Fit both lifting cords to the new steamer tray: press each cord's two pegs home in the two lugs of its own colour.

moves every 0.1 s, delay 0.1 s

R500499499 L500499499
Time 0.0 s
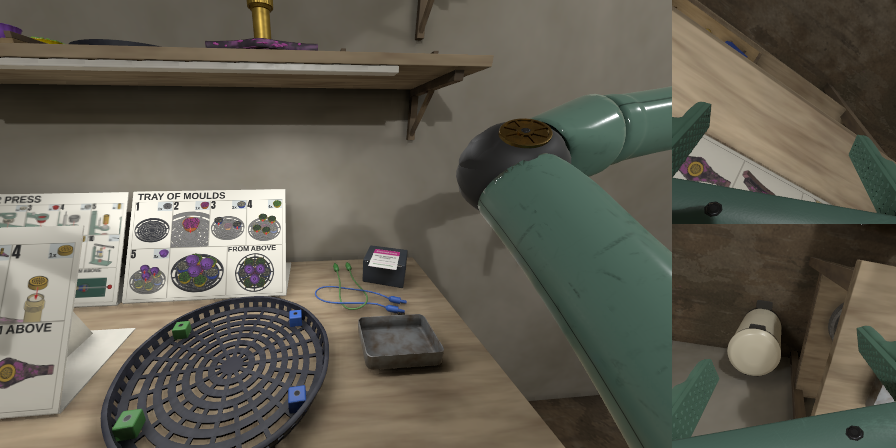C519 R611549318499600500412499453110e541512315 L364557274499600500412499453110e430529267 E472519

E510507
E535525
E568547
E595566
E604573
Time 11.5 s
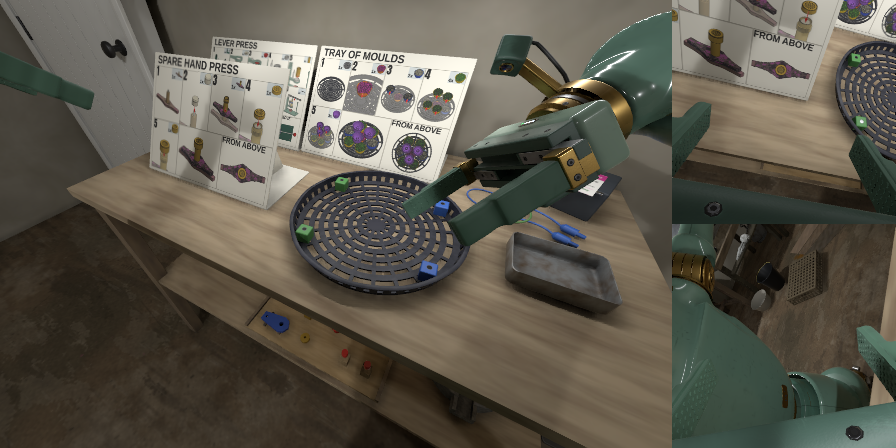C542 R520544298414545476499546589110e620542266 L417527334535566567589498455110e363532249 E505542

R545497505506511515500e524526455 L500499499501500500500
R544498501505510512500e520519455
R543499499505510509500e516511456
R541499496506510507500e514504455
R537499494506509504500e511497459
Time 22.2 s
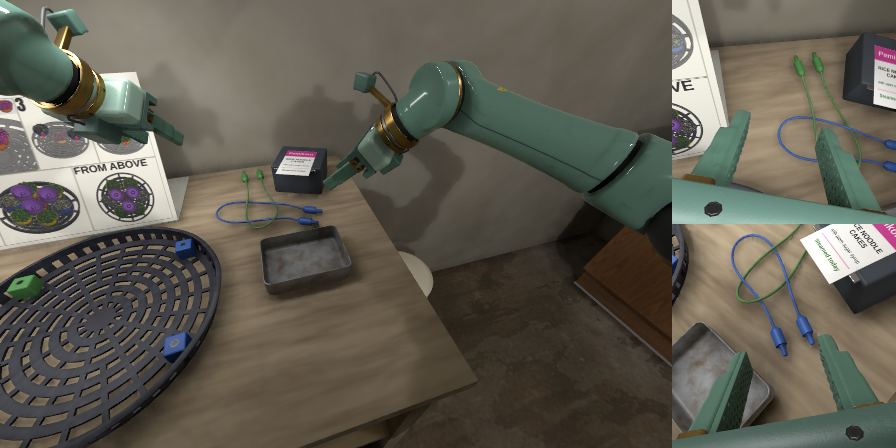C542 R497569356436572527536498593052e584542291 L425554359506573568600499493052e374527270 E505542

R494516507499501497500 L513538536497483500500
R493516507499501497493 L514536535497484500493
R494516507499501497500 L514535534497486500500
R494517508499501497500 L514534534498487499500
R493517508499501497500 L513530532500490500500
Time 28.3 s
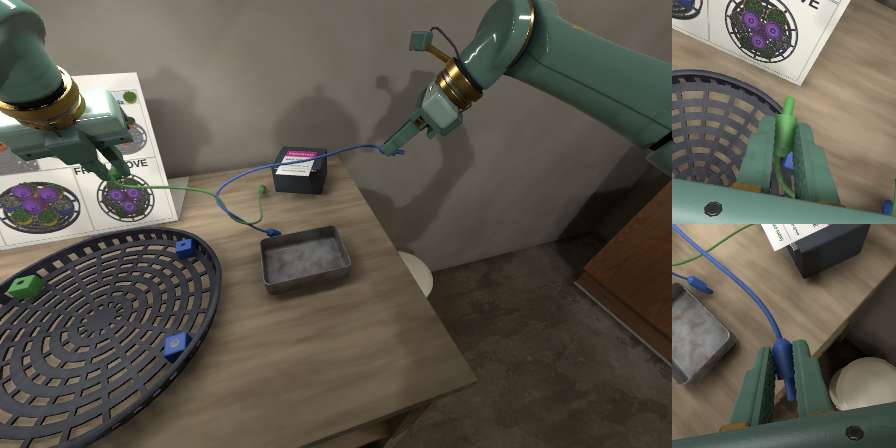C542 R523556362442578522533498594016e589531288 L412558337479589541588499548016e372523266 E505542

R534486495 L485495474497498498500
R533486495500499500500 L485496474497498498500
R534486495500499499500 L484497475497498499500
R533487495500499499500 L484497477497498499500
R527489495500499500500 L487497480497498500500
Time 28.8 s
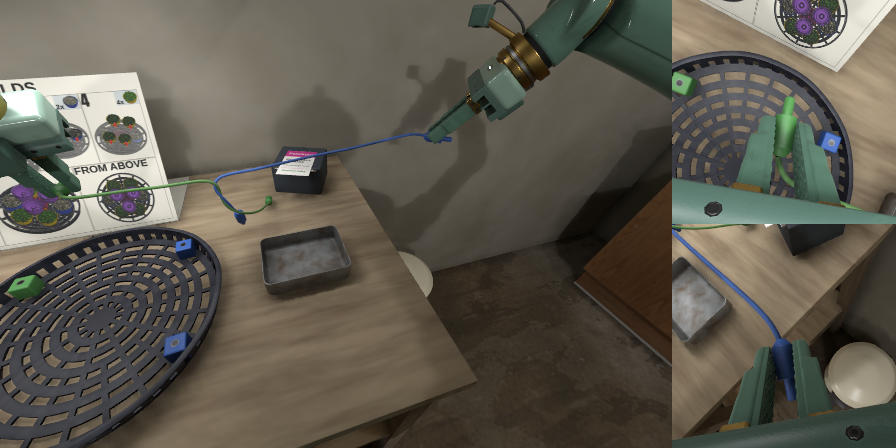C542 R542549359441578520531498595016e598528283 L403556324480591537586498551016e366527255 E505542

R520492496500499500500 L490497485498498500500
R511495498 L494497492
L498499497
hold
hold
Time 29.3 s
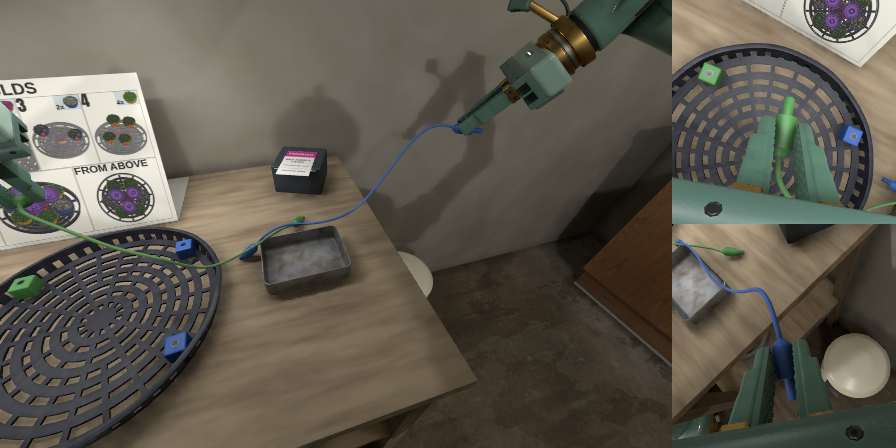C542 R550546358441579519529498596016e601526281 L399555317480592534585499553016e364530250 E505542

R500499499
hold
hold
L500499499
hold
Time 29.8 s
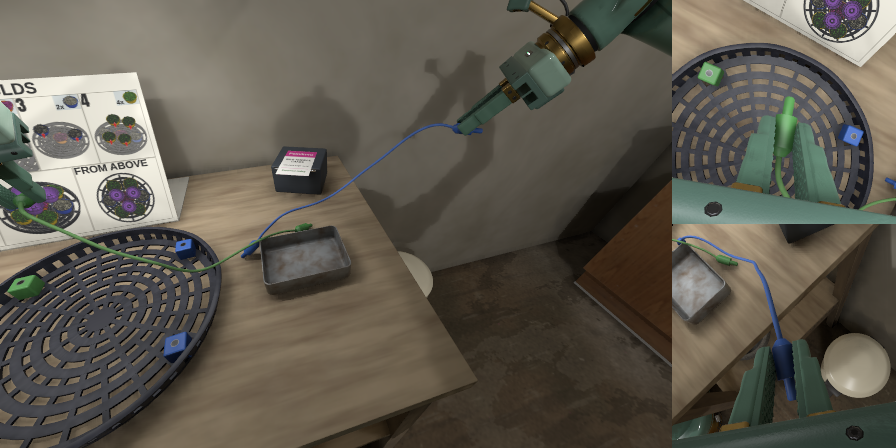C542 R550546358441579519529498596016e601526280 L399555317480592534585499553016e364530250 E505542

hold
hold
hold
hold
hold
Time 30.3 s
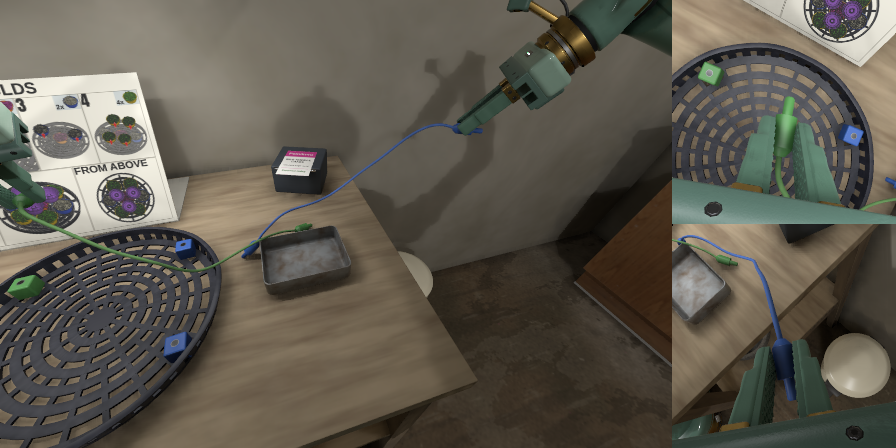C542 R550546358441579519529498596016e601526280 L399555317480592534585499553016e364530250 E505542

hold
R496491495
R490482490
R485473486
R482468484
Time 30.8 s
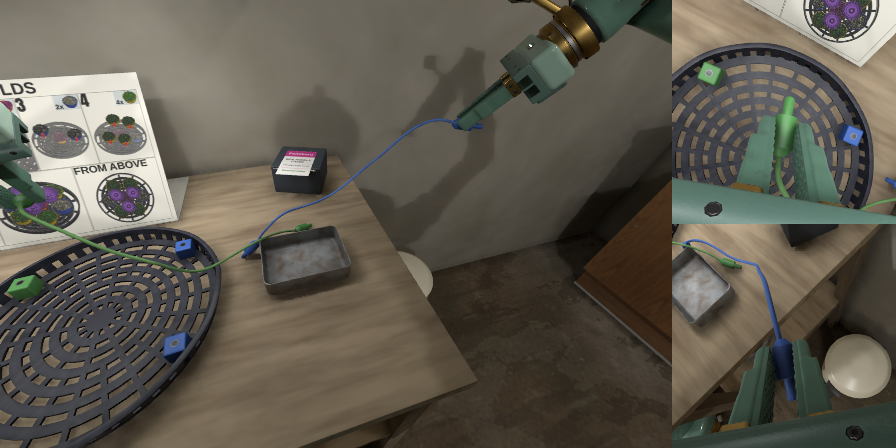C542 R548542356441579520530498595016e601524280 L399555317480592534585499553016e364530250 E505542

R479463483
R477460482
R476460481500499500500
R477461481500498500500
R479461479500498501500
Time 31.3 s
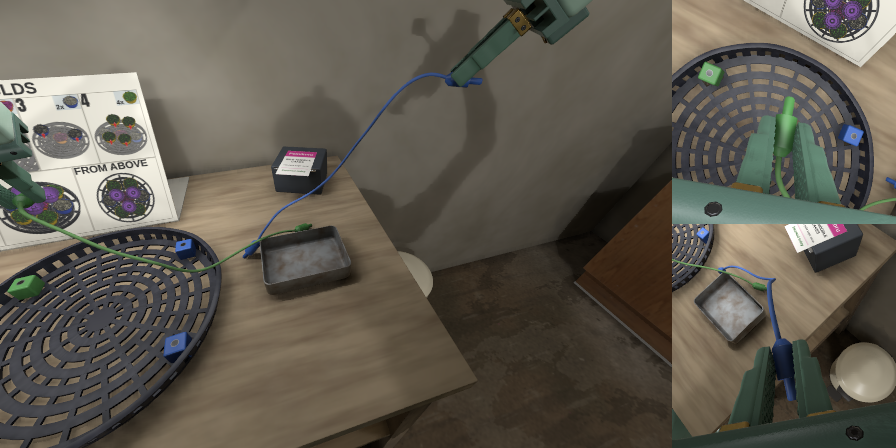C542 R537523347442579519529498596016e597514278 L399555317480592534585499553016e364530250 E505542

R481461477500498501500
R483461475500497501500
R485462474500496501500
R487463473500495501500
R489464473500495501500
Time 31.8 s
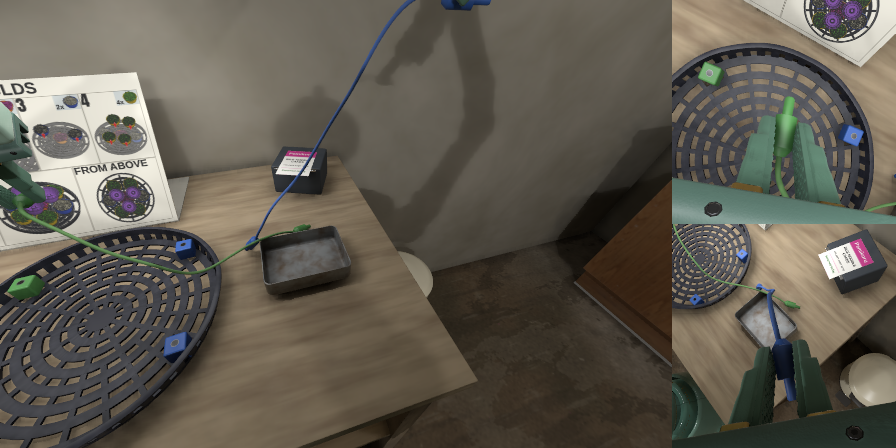C542 R527502335440578516524498597016e591503276 L399555317480592534585499553016e364530250 E505542

R492466470500493501500
R495468468500492502500
R499471467500491502500
R504475467500489501500
R509481467500488501500
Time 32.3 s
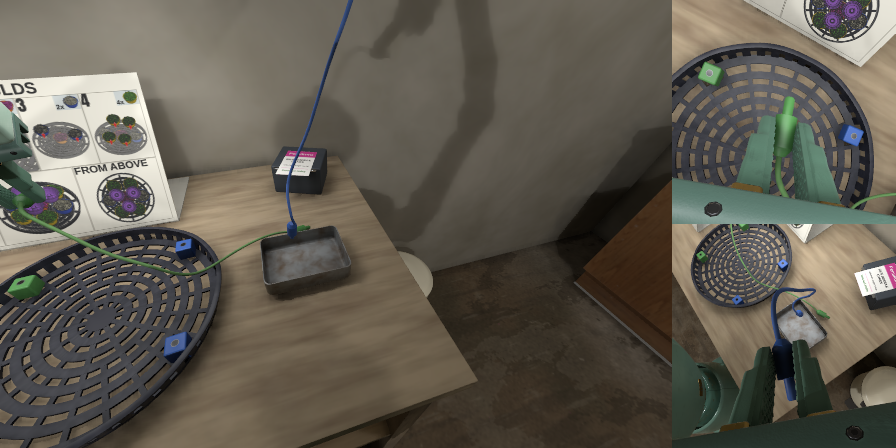C542 R524485319436577509512499599016e587493270 L399555317480592534585499553016e364530250 E505542

R513486468500488501500
R516490471500488501500
R516493474500488501500
R513495478500490500500
R510496483499493500500
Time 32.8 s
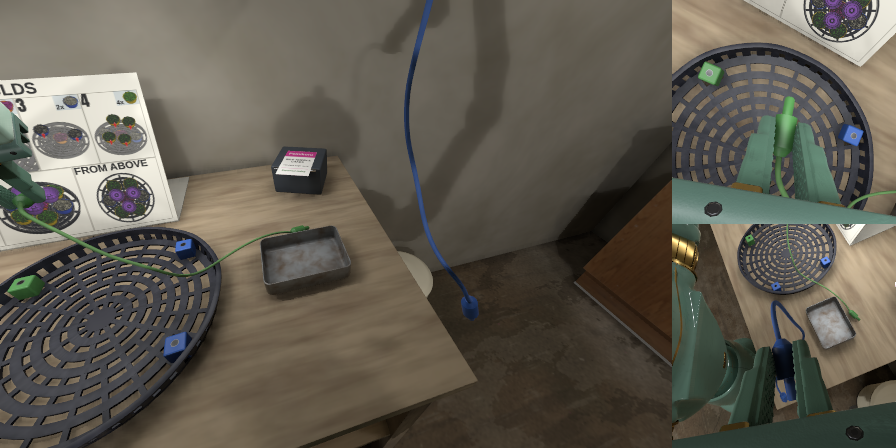C542 R530477303434575495490498599016e591491265 L399555317480592534585499553016e364530250 E505542

R506497490499496500500
hold
hold
R500500500
hold
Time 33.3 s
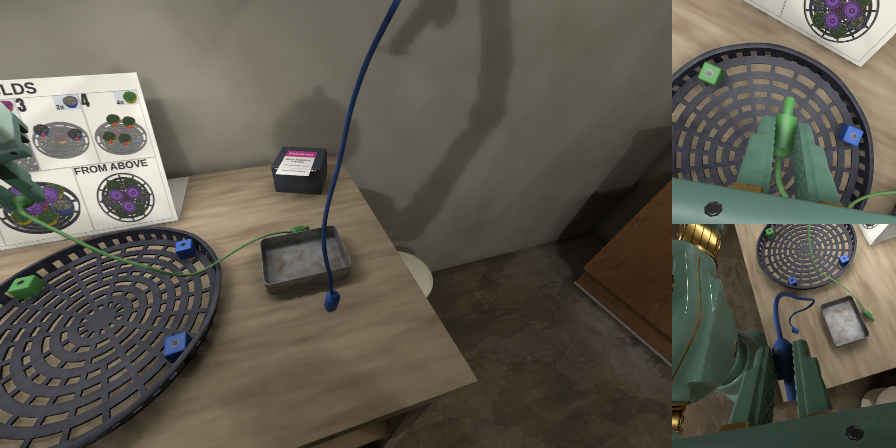C542 R533476298435575490483499599016e593490263 L399555317480592534585499553016e364530250 E505542

hold
hold
hold
hold
hold
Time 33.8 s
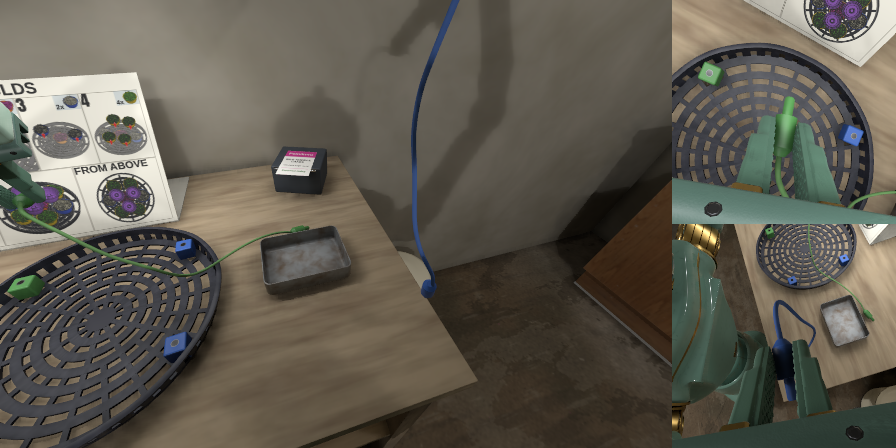C542 R533476298435575490483499599016e593490263 L399555317480592534585499553016e364530250 E505542

hold
hold
hold
hold
hold
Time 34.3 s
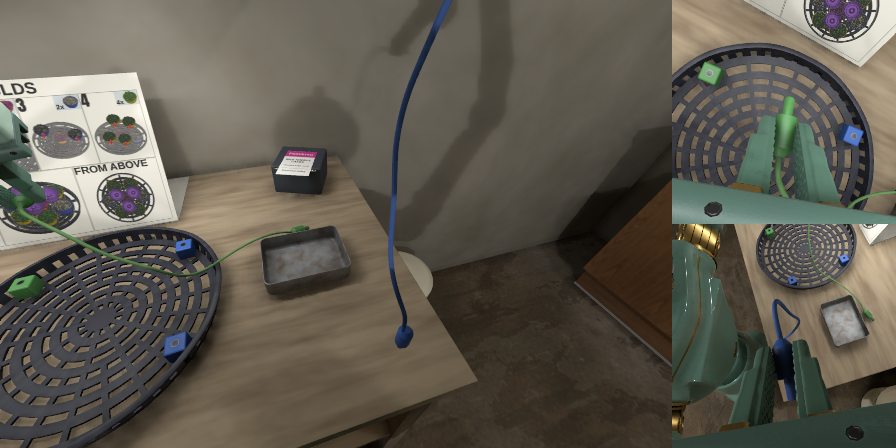C542 R533476298435575490483499599016e593490263 L399555317480592534585499553016e364530250 E505542

hold
hold
hold
hold
hold
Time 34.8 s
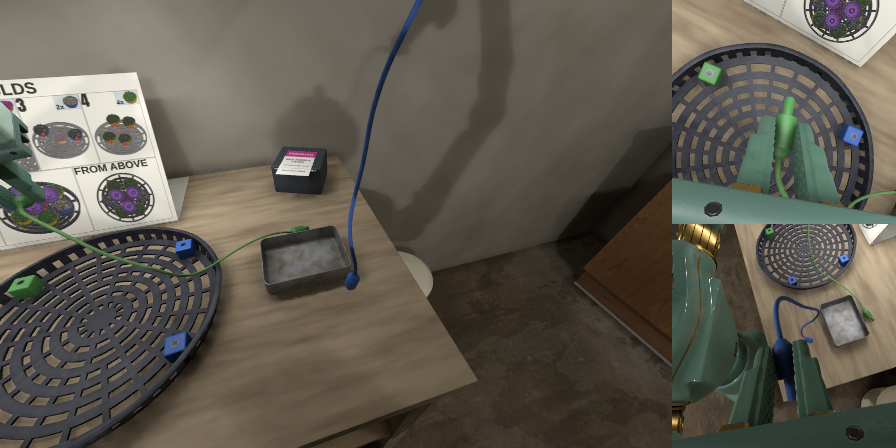C542 R533476298435575490483499599016e593490263 L399555317480592534585499553016e364530250 E505542

hold
hold
hold
hold
hold
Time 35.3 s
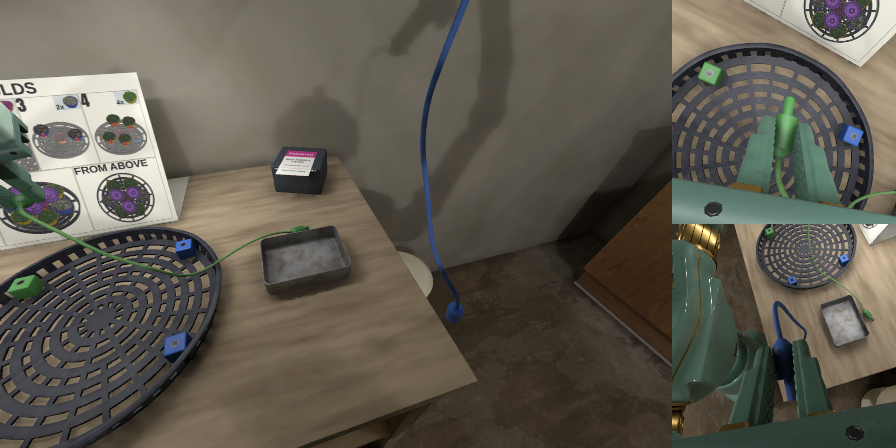C542 R533476298435575490483499599016e593490263 L399555317480592534585499553016e364530250 E505542

hold
hold
hold
hold
hold
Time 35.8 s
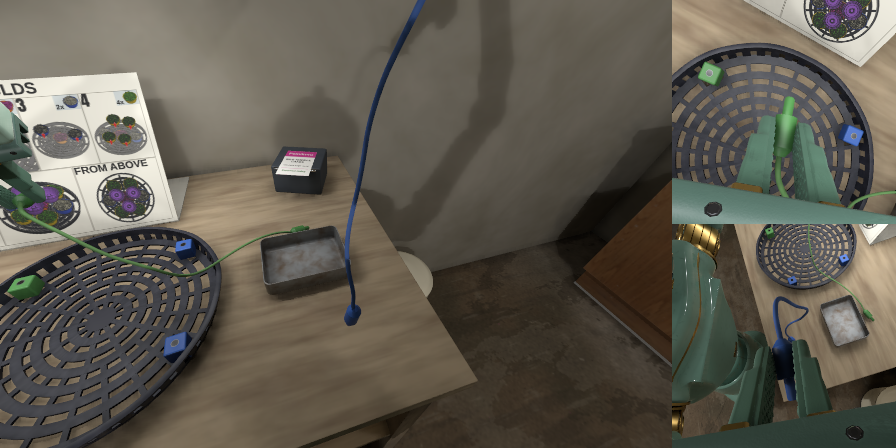C542 R533476298435575490483499599016e593490263 L399555317480592534585499553016e364530250 E505542

hold
hold
hold
hold
hold
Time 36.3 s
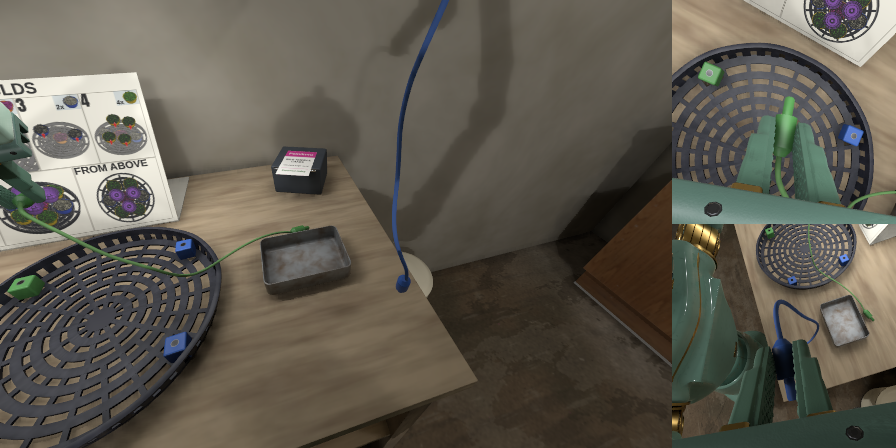C542 R533476298435575490483499599016e593490263 L399555317480592534585499553016e364530250 E505542

hold
hold
hold
hold
hold
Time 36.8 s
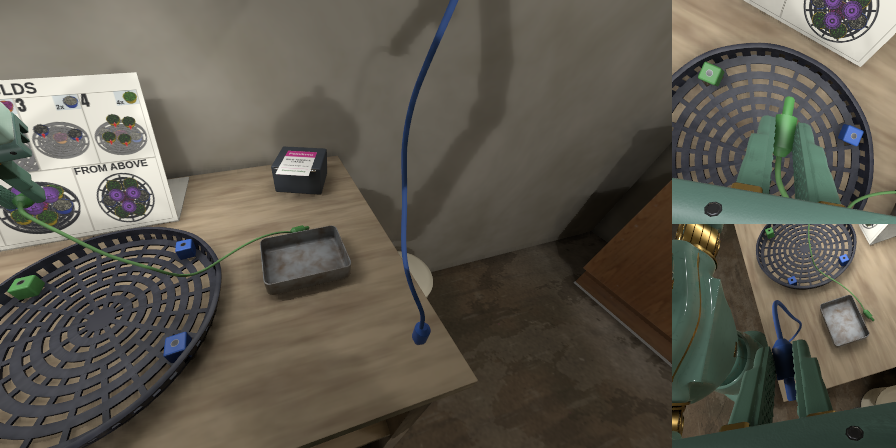C542 R533476298435575490483499599016e593490263 L399555317480592534585499553016e364530250 E505542

hold
hold
hold
hold
hold
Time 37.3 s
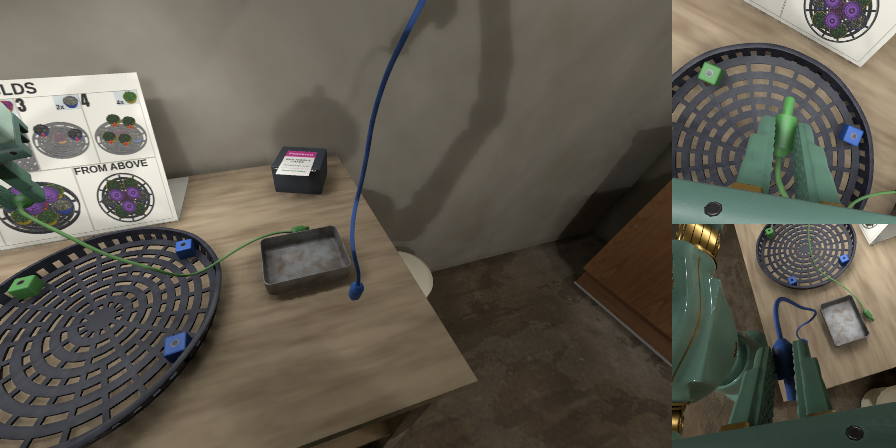C542 R533476298435575490483499599016e593490263 L399555317480592534585499553016e364530250 E505542

hold
hold
hold
hold
hold
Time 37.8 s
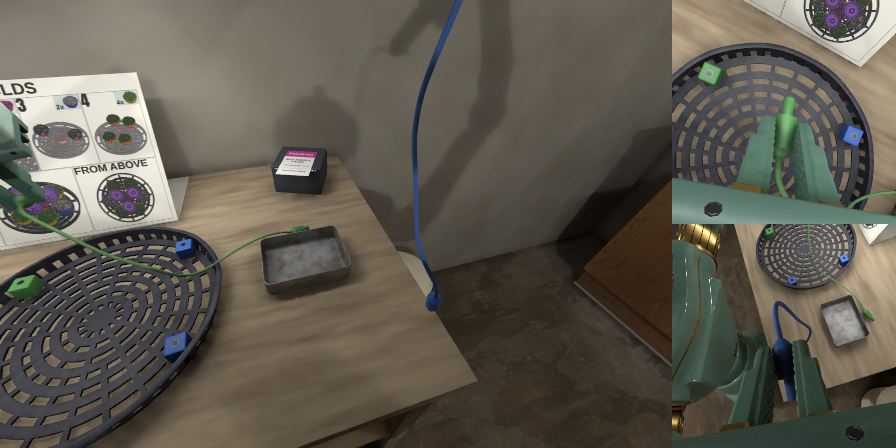C542 R533476298435575490483499599016e593490263 L399555317480592534585499553016e364530250 E505542

hold
hold
hold
hold
hold
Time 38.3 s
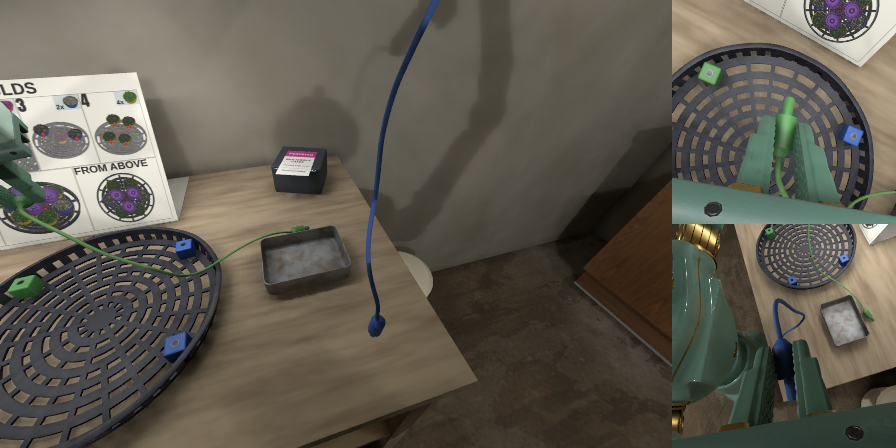C542 R533476298435575490483499599016e593490263 L399555317480592534585499553016e364530250 E505542

hold
hold
hold
hold
hold
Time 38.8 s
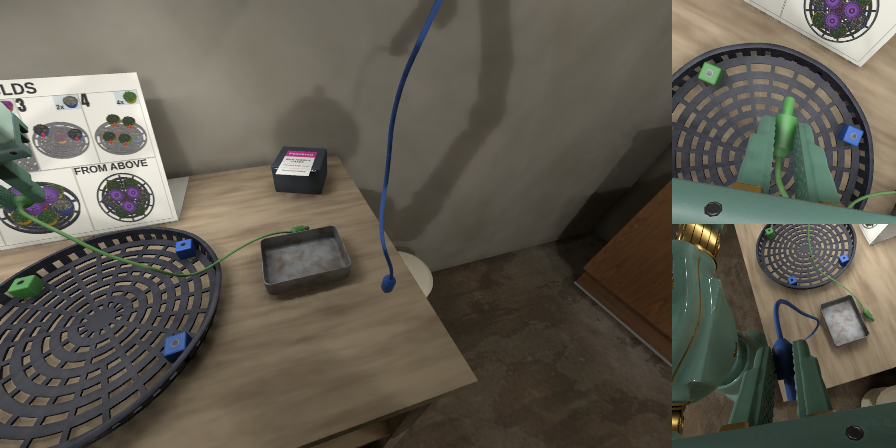C542 R533476298435575490483499599016e593490263 L399555317480592534585499553016e364530250 E505542

hold
hold
hold
hold
hold
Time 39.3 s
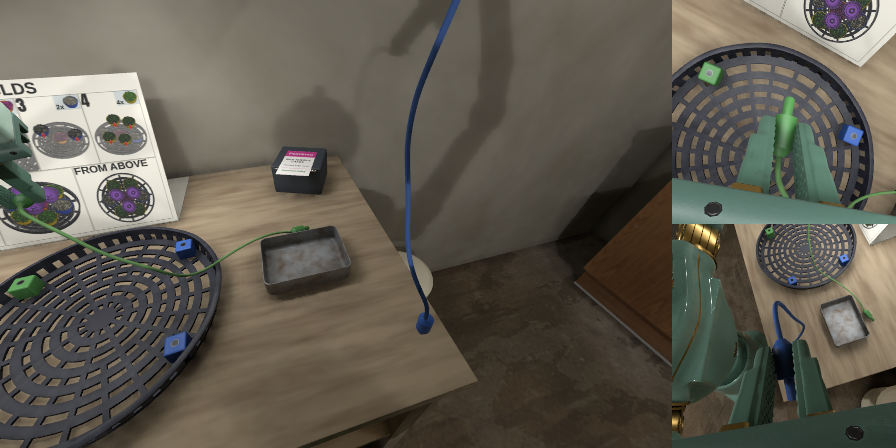C542 R533476298435575490483499599016e593490263 L399555317480592534585499553016e364530250 E505542

hold
hold
hold
hold
hold
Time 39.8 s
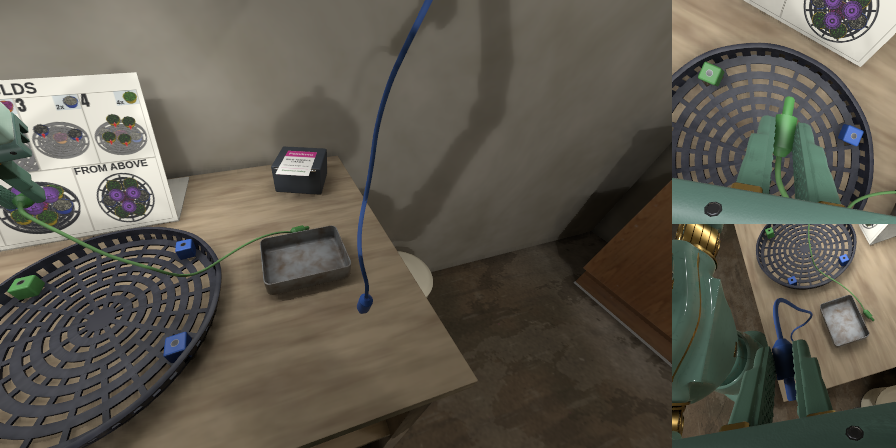C542 R533476298435575490483499599016e593490263 L399555317480592534585499553016e364530250 E505542

hold
hold
hold
hold
hold
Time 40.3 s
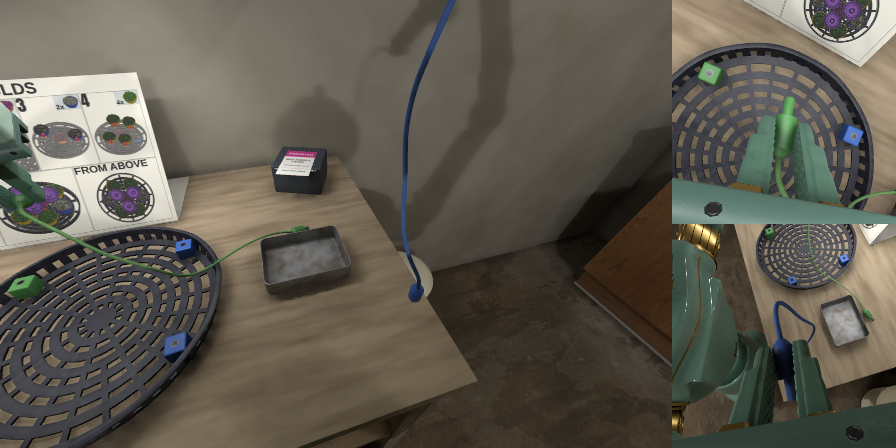C542 R533476298435575490483499599016e593490263 L399555317480592534585499553016e364530250 E505542

hold
hold
hold
hold
hold
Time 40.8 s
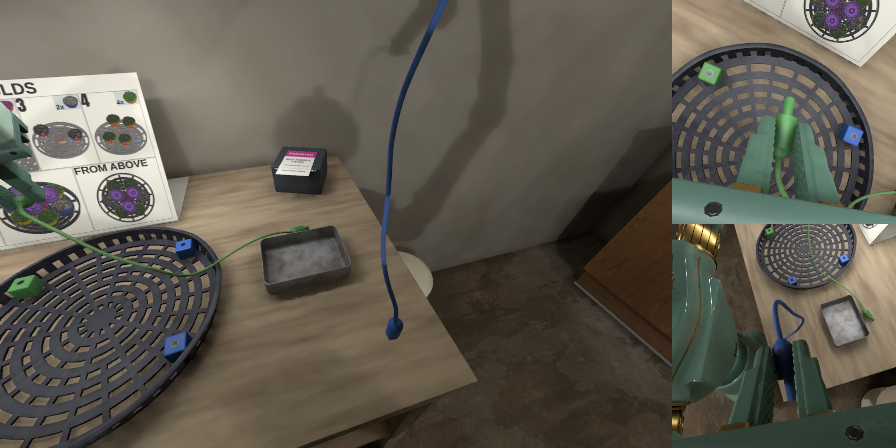C542 R533476298435575490483499599016e593490263 L399555317480592534585499553016e364530250 E505542

hold
hold
hold
hold
hold
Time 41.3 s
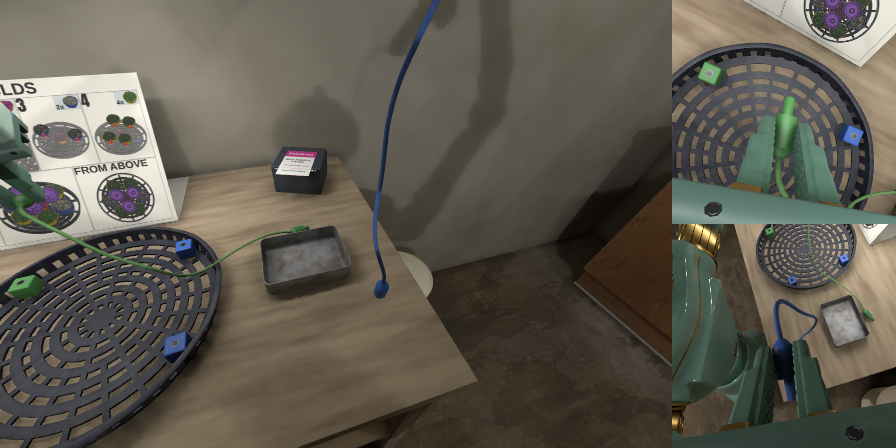C542 R533476298435575490483499599016e593490263 L399555317480592534585499553016e364530250 E505542

hold
hold
hold
hold
hold
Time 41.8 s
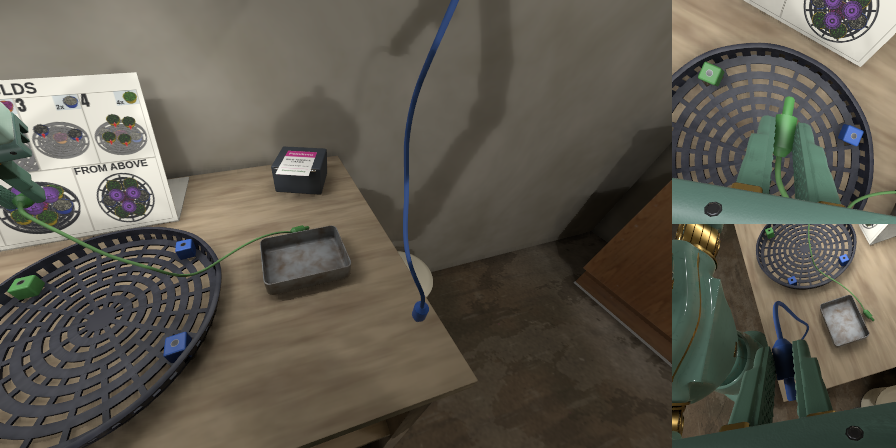C542 R533476298435575490483499599016e593490263 L399555317480592534585499553016e364530250 E505542

hold
hold
hold
hold
hold
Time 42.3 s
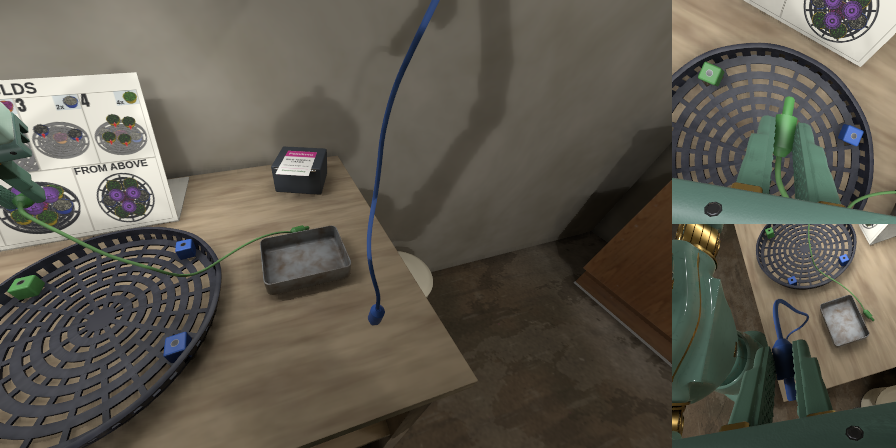C542 R533476298435575490483499599016e593490263 L399555317480592534585499553016e364530250 E505542

hold
hold
hold
hold
hold
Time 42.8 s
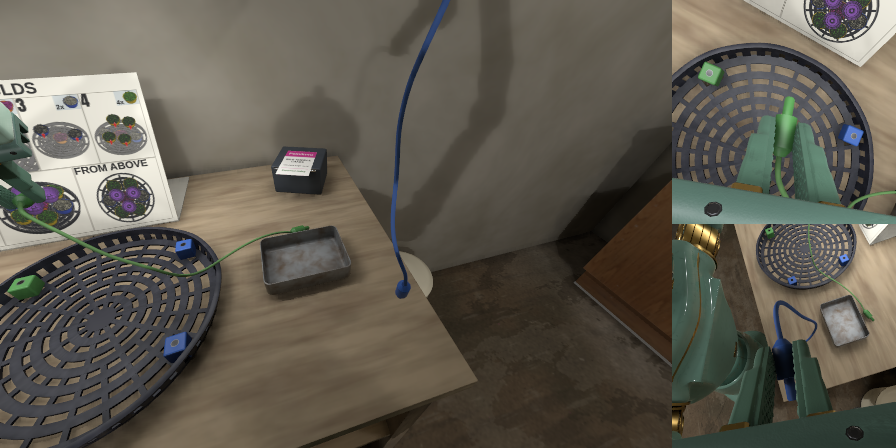C542 R533476298435575490483499599016e593490263 L399555317480592534585499553016e364530250 E505542

hold
hold
hold
hold
hold
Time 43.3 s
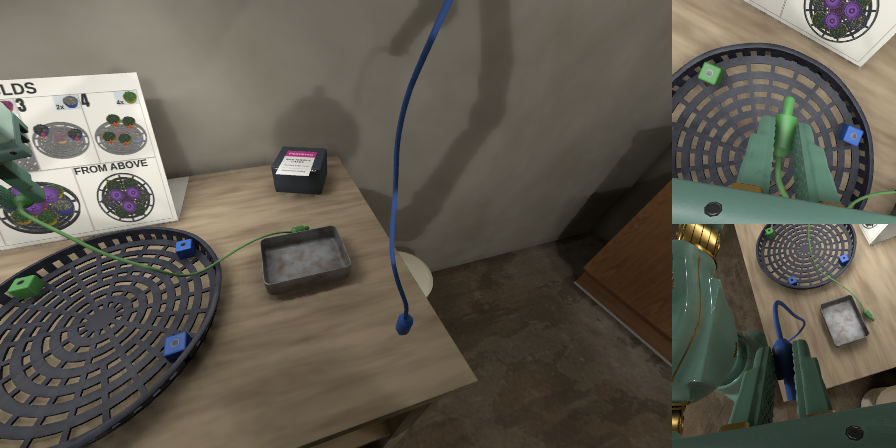C542 R533476298435575490483499599016e593490263 L399555317480592534585499553016e364530250 E505542

hold
hold
hold
hold
hold
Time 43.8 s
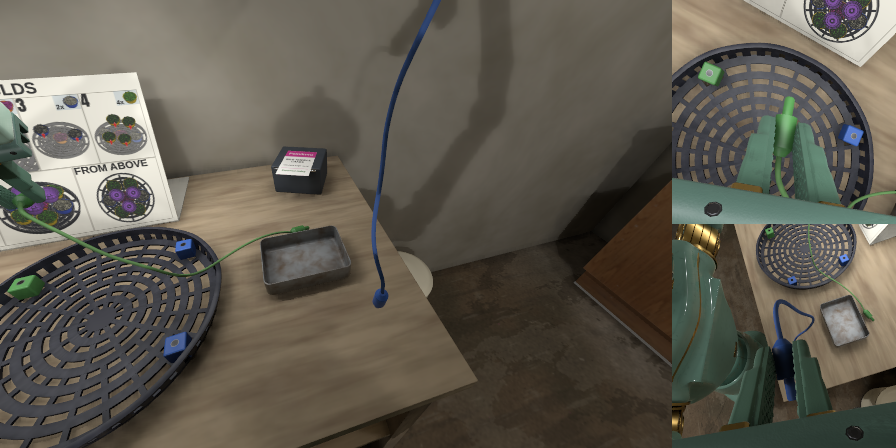C542 R533476298435575490483499599016e593490263 L399555317480592534585499553016e364530250 E505542

hold
hold
hold
hold
hold
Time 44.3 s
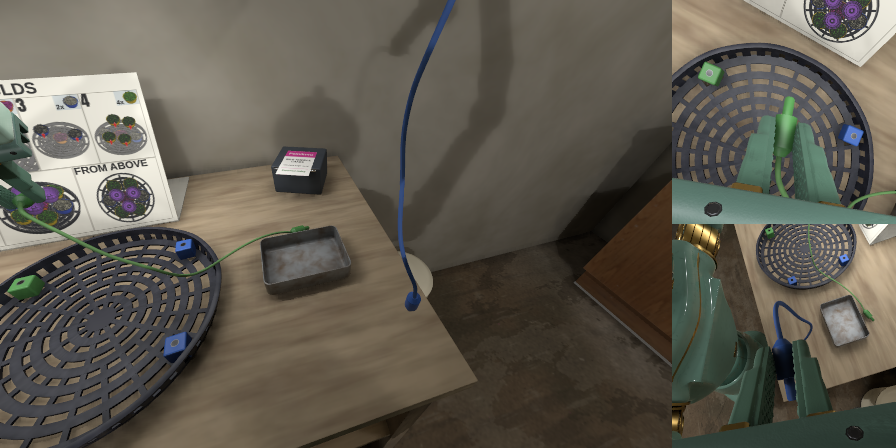C542 R533476298435575490483499599016e593490263 L399555317480592534585499553016e364530250 E505542

hold
hold
hold
hold
hold
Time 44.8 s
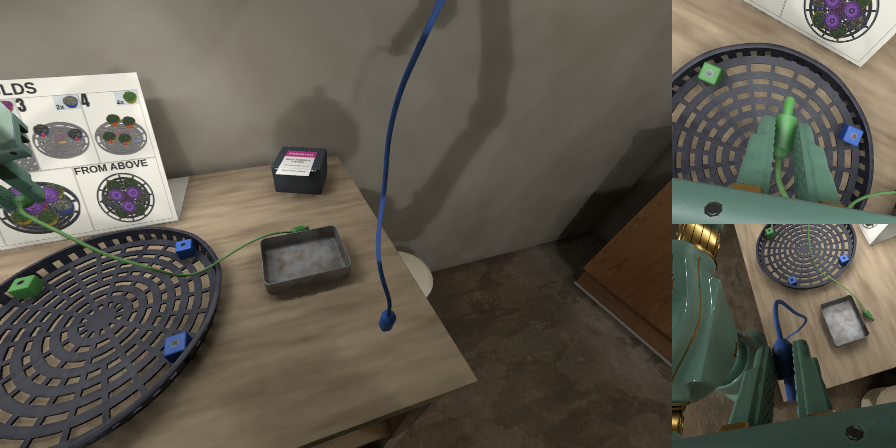C542 R533476298435575490483499599016e593490263 L399555317480592534585499553016e364530250 E505542

hold
hold
hold
hold
hold
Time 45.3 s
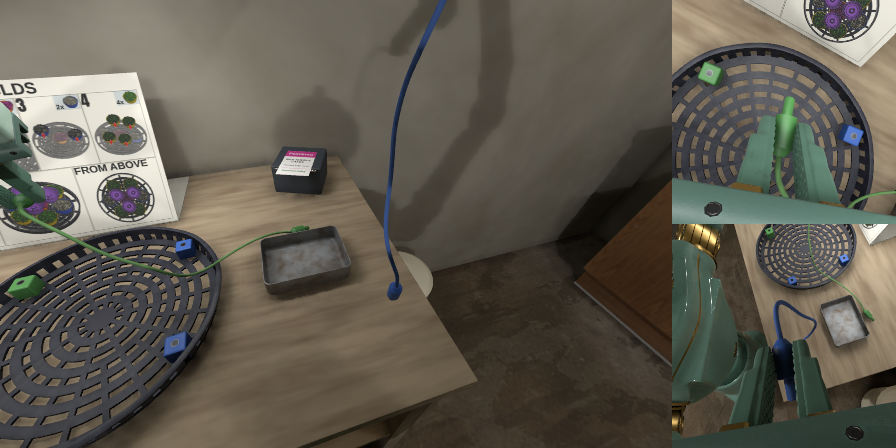C542 R533476298435575490483499599016e593490263 L399555317480592534585499553016e364530250 E505542

hold
hold
hold
hold
hold
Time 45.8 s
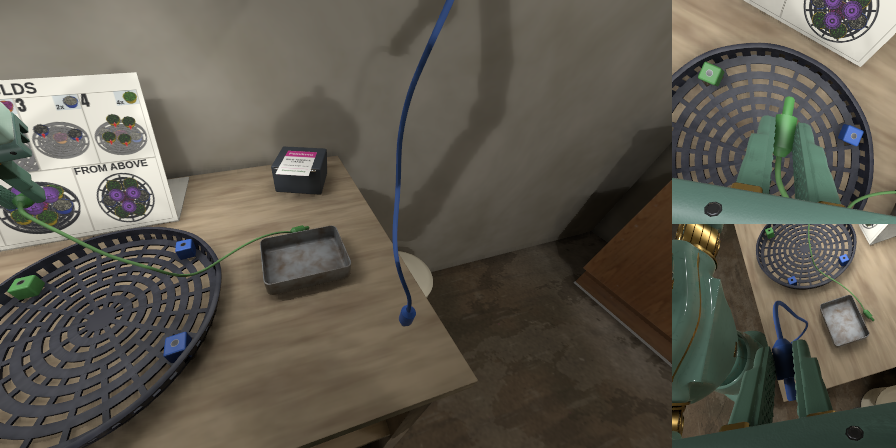C542 R533476298435575490483499599016e593490263 L399555317480592534585499553016e364530250 E505542

hold
hold
hold
hold
R500510498500497500500 L506491502501502500500
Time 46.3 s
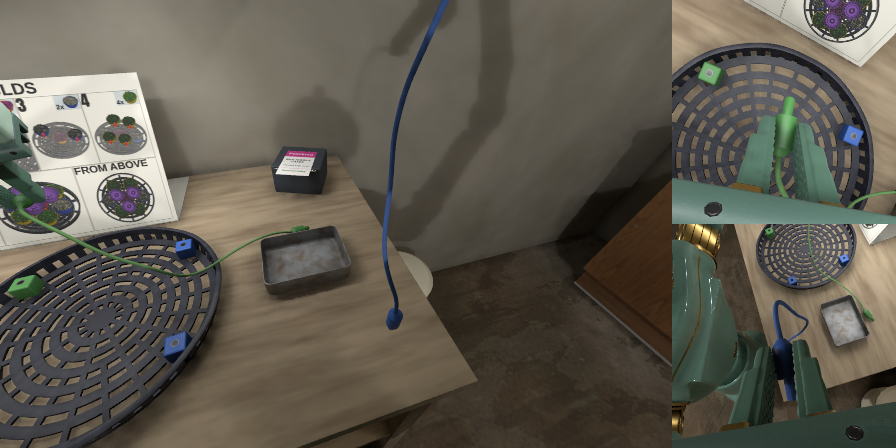C542 R533476298435575490483499599016e593490263 L399555317480592534585499553016e364530250 E505542

R500522498501494499500 L514481504502503501500
R502532498501491499500 L521472505502504502500
R502539497500489498500 L524466506503505502500
R500544496500488498500 L526462507504506502500
R499548497501488498500 L528460508504507502500
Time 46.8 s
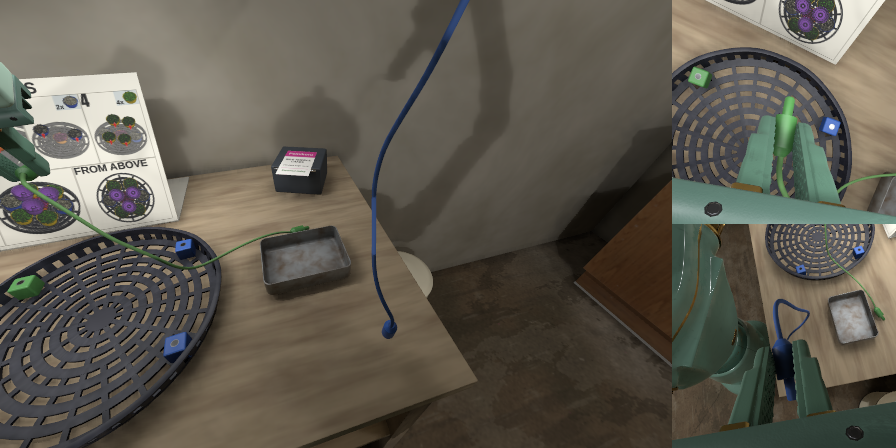C542 R533489297438577483471498596016e599498266 L407544320480590538588499548016e368522256 E505542

R497550498501488498500 L530462508504507502500
R495550500500488499500 L531464509505506501500
R491549502500490499500e505521509 L530468508504506501500
R488548503500491499500 L530470506504506501500
R486547504501492499500 L529472505504505501500
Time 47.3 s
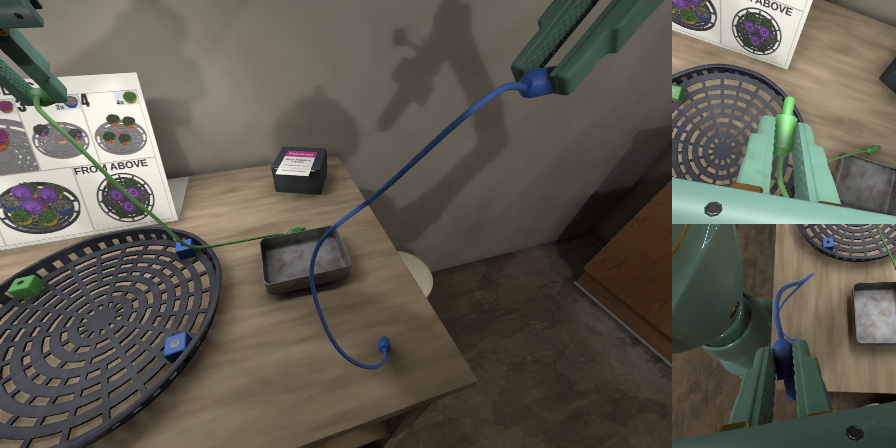C542 R530517297445578471451499587016e605512271 L423524324482587546593499537016e378507264 E505542

R484545505500493500500 L529475506504505501500
R482544505500494500500 L528477508504505501500
R480543504500494500500 L527478508504504501500
R479542503501494500500 L528478507504504501500
R479541504501495500500 L528478506504504501500
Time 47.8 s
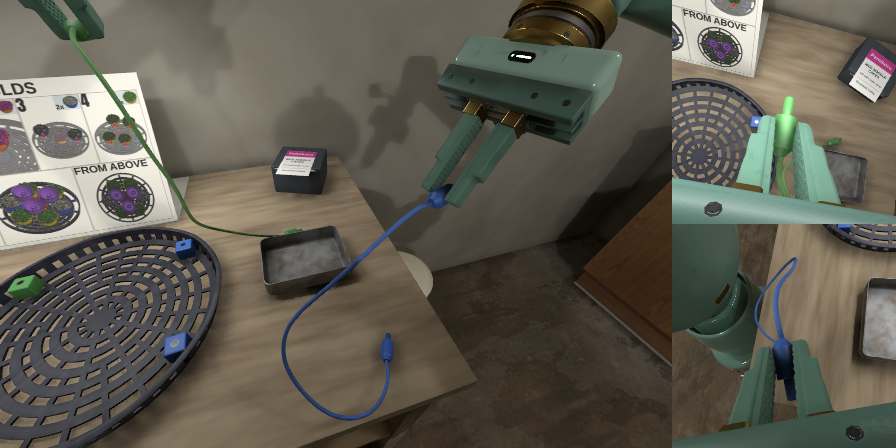C542 R521542300450579463440499580016e602524279 L438511329485583553596499529016e390497270 E505542

R479542504500495500500 L528478506504504501500
R479542503500495500500 L528480506503504500500
R481542503 L527482506503504500500
R483541502501498500500 L525484505503504501500
R486539500 L524486505503504501500
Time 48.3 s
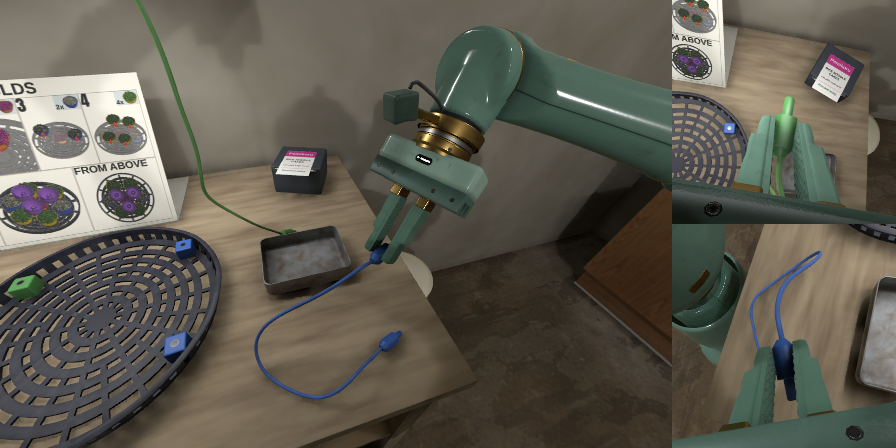C542 R510565302454579459433499574016e595535286 L453500332488580559598499522016e403490273 E505542

R489538499 L524488506503503500500
R490537498500501500500 L523489506503502500500
R491535498 L521490505502502500500
R491533498500501500500e496515501 L520491505502503500500
R491531498 L519492504502503500500
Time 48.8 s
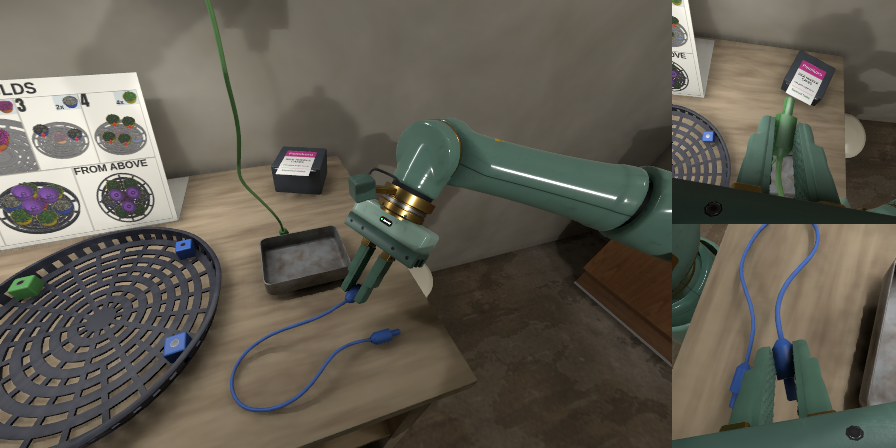C542 R504586302454579459432499573016e591547288 L466494336490577563599499517016e414486275 E505542

R493524498501501500500 L515493503502502500500
R496516499 L510495502
R498509499500501500500 L505497501
hold
hold
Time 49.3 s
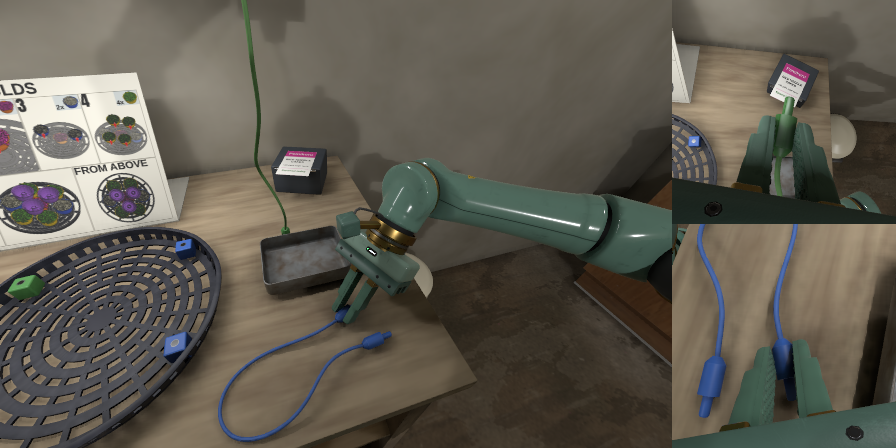C542 R500597301454579460433499574016e589552289 L473491338492576565599499514016e421484277 E505542

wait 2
R500500499
R500499498500500500516
hold
R500499499
hold
